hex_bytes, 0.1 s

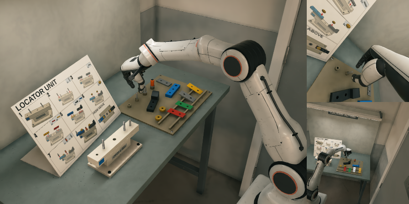R -77 804 1239, 14 96 22, -72 -5 69, 15, tips 21 40 177, 22 92 178, 9 62 105, -14 57 94, -30 55 84. Camera 882, 0 58 81, 100 0 0

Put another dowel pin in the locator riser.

8187F6848800800800E35800800800800800800800800800800800800800800800
